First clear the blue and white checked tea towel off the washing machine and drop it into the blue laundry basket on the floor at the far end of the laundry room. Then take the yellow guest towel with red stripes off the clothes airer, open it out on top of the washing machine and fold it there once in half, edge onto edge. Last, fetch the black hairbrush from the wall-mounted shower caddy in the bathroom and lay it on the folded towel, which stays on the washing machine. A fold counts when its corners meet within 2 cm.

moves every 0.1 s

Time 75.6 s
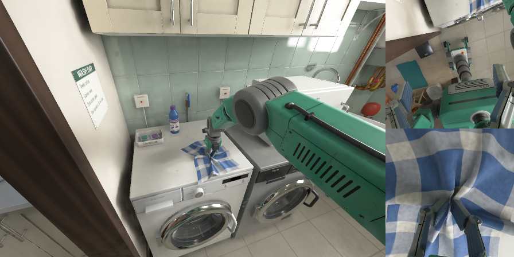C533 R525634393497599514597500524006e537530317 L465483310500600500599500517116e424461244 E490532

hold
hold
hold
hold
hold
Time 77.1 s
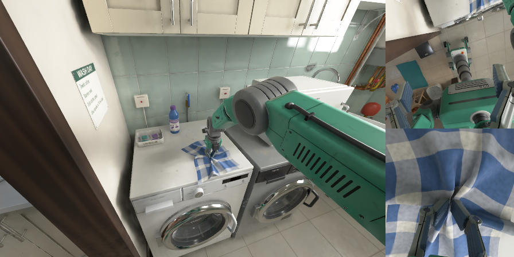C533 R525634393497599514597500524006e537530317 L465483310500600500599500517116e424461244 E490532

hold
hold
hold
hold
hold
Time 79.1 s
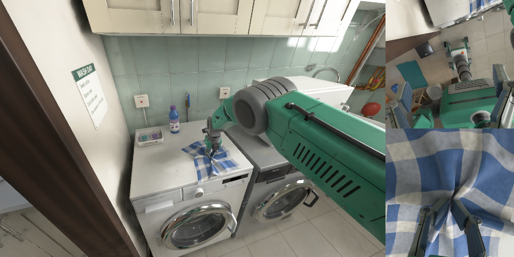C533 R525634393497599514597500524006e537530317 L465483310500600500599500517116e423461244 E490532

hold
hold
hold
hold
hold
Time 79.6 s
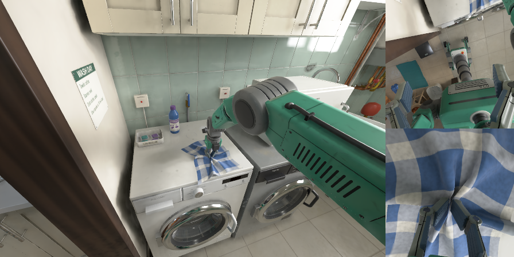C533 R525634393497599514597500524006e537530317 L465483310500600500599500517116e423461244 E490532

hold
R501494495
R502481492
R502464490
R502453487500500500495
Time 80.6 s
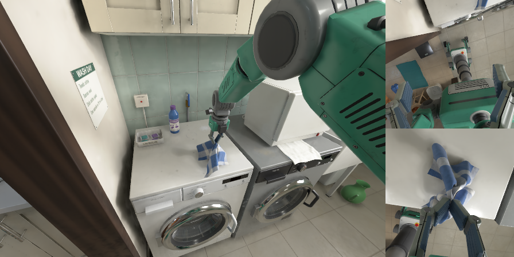C533 R527600381496599514597500524004e538499304 L465483310500600500599500517116e423461243 E490532

R510464474500501500500
R513471471
R515476467500501500500
R517482463500502500500
R520487459
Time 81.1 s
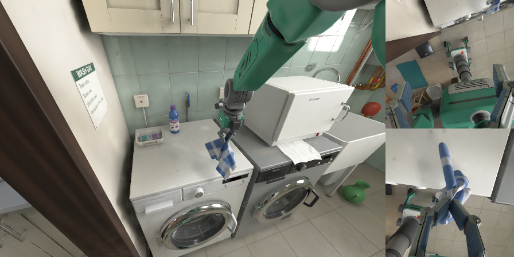C533 R535587364497599516598500522004e541481291 L465483310500600500599500517116e423461243 E490532

R522492456500502500500
R523495454500502500500
R524497452500502500500
R524498452500502500500
R523498455500502500500
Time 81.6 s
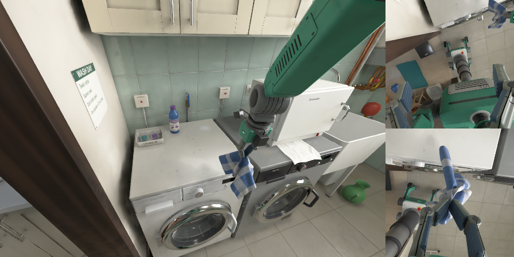C533 R547586340497599517598500519004e549468277 L465483310500600500599500517116e423461244 E490532

R522498458500502500500
R517498466500502500500
R512498476
R506498487
hold
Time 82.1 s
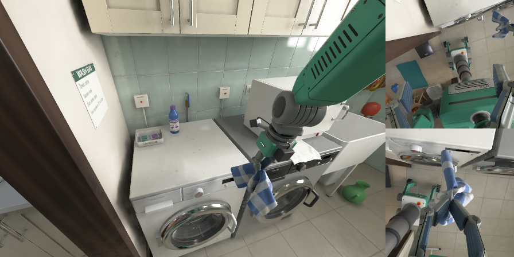C533 R553586327497598517599501517004e555462269 L465483310500600500599500517116e423461244 E490532

R499499499
hold
hold
hold
R499498498
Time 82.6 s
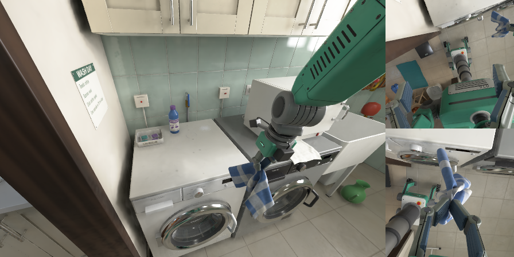C533 R553586327497598517599500517004e555463269 L465483310500600500599500517116e423461244 E490532

R499497498
hold
hold
hold
hold
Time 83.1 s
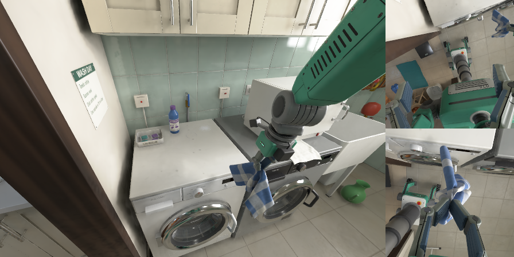C533 R553585327497598517599500517004e555462268 L465483310500600500599500517116e423461244 E490532

hold
E503502
E516512
E534524
E544531
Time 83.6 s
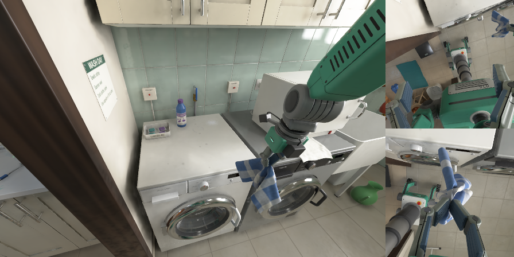C536 R561584323498598517600500509004e558461264 L472481313500600500600500509116e425460250 E494535

E536525
hold
hold
hold
hold
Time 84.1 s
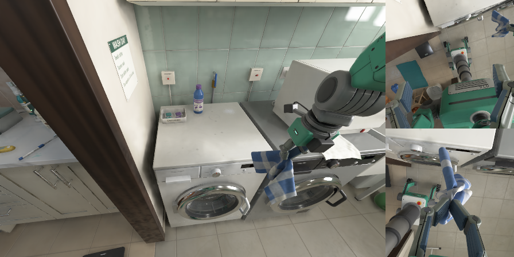C540 R570583317500598517600500499004e562460259 L481480316500600500600500499116e427458258 E500539

hold
hold
hold
B500500499
B500498495
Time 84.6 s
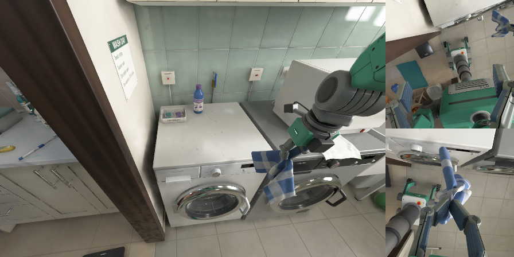C540 R570583317500598517600500499004e562459259 L481480316500600500600500499116e427458258 E500539

B501495487
B501491479
B502487471
B502483463
B502481455
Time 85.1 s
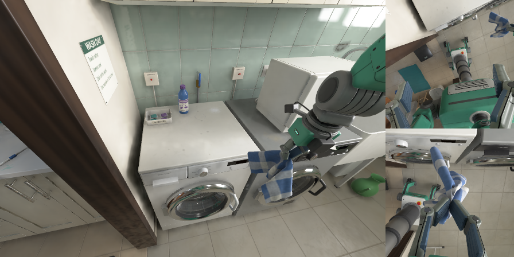C540 R571582317500598517600500499004e564460259 L481480316500600500600500499116e430458258 E500539

B502478448
B503476442
B503473436
B503471430
B503469426
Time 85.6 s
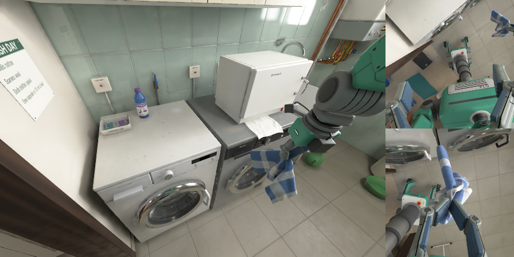C540 R570582316500598517600500499004e560459260 L481480316500600500600500499116e426458255 E500539

B503468422
B502466419
B502465417
B503464415
B503465415
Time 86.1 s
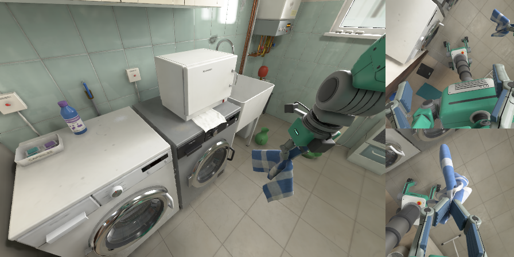C540 R570582316500598517600500499004e559459260 L481480316500600500600500499116e425458255 E500539

B503465415
R500498498 B503465417
B503465418
B502467421
B502469425
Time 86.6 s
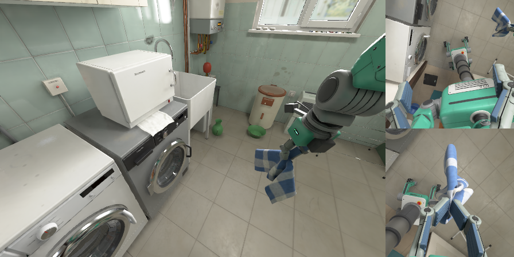C540 R570583316500598517600501499004e562459258 L481480316500600500600500499116e427458257 E500539

B503471429
B503473435
R498498499500501499500 B502475440
B502477446
B502480453
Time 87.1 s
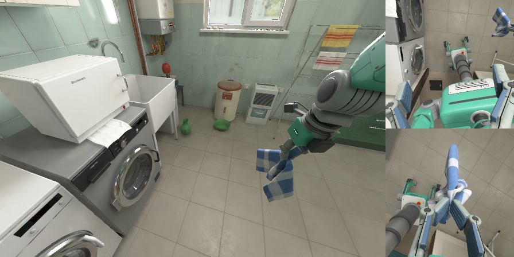C540 R570583316500598517600500498004e559459259 L480480316500600500600500499116e425458256 E500539

B502484461
B502487468
R497498499 B502490476
B501493485
B500497493
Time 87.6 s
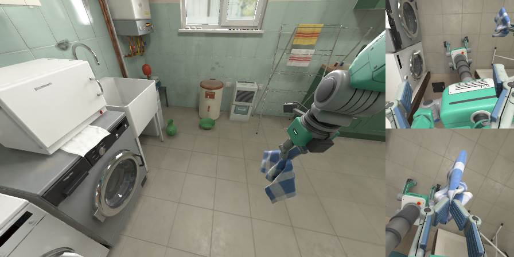C540 R569583316500598517600500498004e559459258 L480480316500600500600500499116e426458258 E500539

B502500496
B505500492
B510500485
B514500478
B519499471
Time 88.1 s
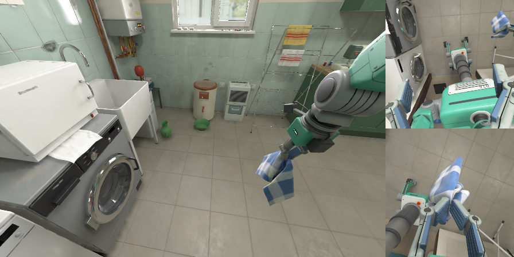C540 R570582317501598517600500498004e561460259 L481480316500600500600500499116e427458257 E500539

B523498464
B528498457
B531499451
B535499445
B538498440
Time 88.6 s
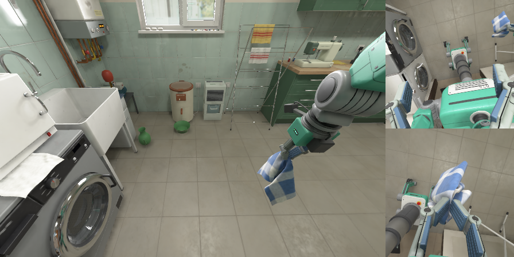C540 R570582317500598517600500498004e561460258 L481480316500600500600500499116e427458255 E500539

B541497435
L501499499 B544496430
B547496427
B549496423
B551496419
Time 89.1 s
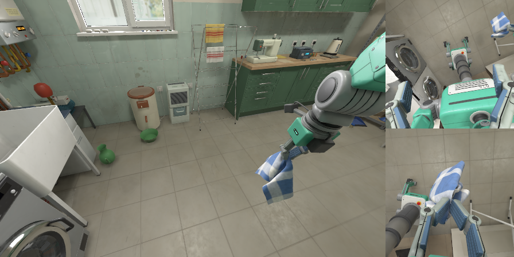C540 R570582316500598517600500498004e561460258 L481480316500600500600500499116e427458253 E500539

B552495417
B553495416
B555495414
B555496414
B555495414
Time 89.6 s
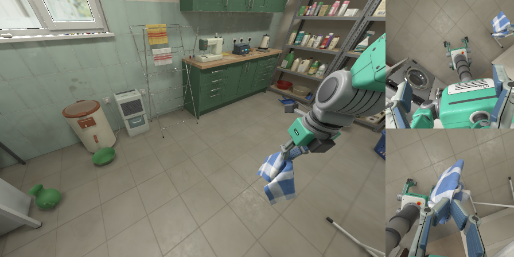C540 R570582316500598517600500498004e561459257 L481480316500600500600500499116e427458253 E500539

B554495415
B554495415
B552496418
B550496420
B549496422
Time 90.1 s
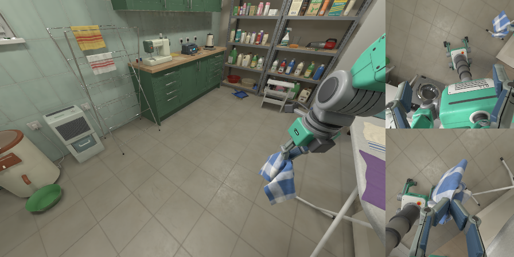C540 R570582316500598517600500498004e561459257 L481480316500600500600500499116e427458253 E500539

B547496426
B544496431
B541497435
B538498440
B534498446
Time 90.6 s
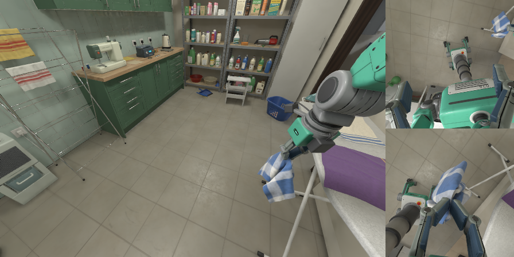C540 R570583316500598517600500498004e561459258 L481480316500600500600500499116e428458257 E500539

B531498452
B527498457
B523499464
B519499471
B514500477
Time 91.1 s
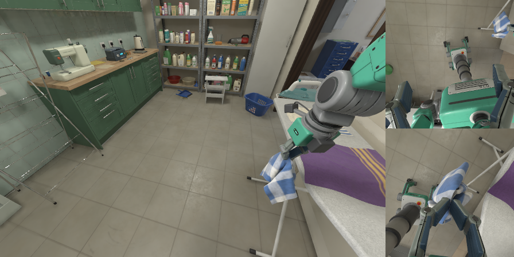C540 R570583316500598517600500498004e561459258 L481480316500600500600500499116e427458256 E500539

B509500484
B505500492
hold
hold
hold
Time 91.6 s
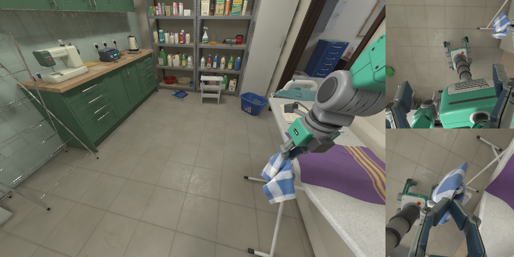C540 R570582316500598517600500498004e561459258 L481480316500600500600500499116e427458258 E500539

hold
hold
hold
hold
hold
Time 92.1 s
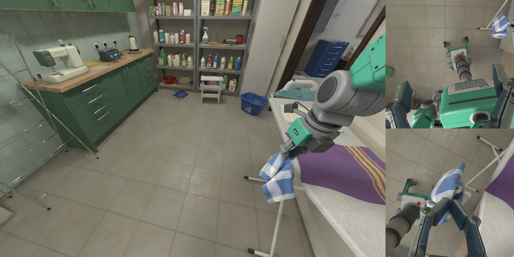C540 R570582316500598517600500498004e561460258 L481480316500600500600500499116e427458258 E500539

B503500500
B507500499
B512501499
B516501499
B520501498
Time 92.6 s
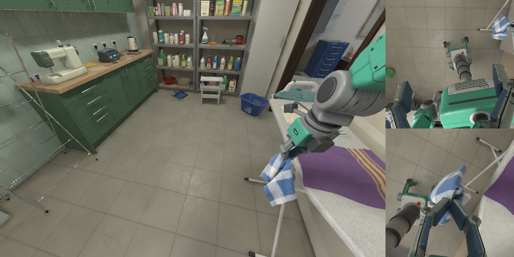C540 R570583317500598517600500498004e561460258 L481480316500600500600500499116e427458257 E500539

B524502497
B529502497
B533502497
B537502497
B541502497
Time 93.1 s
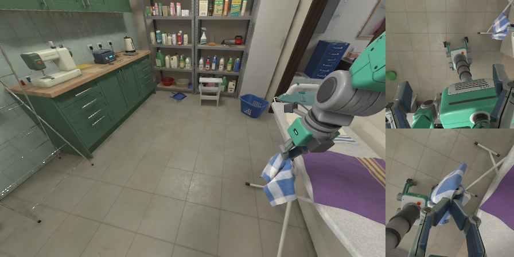C540 R570582317500598517600500498004e561460259 L481480316500600500600500499116e428458258 E500539

B544502497
B548503496
B551503495
B555503495
B558503495
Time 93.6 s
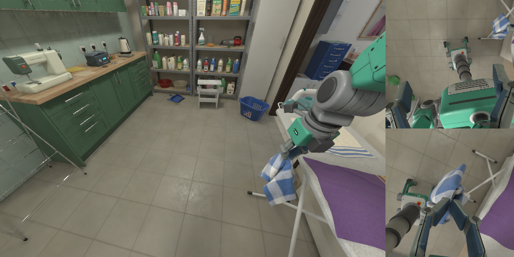C540 R570582317500598517600500498004e561460259 L481480316500600500600500499116e428458258 E500539

B561504495
B563504495
B565504494
B568504494
B570504494
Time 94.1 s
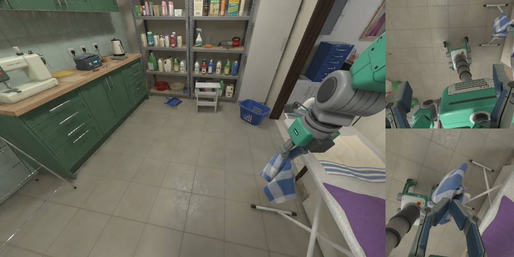C540 R570582317500598517600500498004e561460259 L481480316500600500600500499116e428458258 E500539

B572504494
B574504493
B574504493
B575504494
B577504494
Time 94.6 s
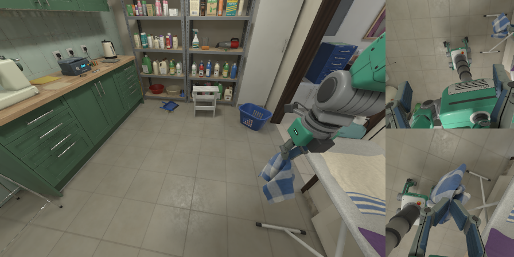C540 R570582316500598517600500498004e561460255 L481480316500600500600500499116e428458254 E500539

B577504493
B578504493
B577504493
B577504493
B577505494
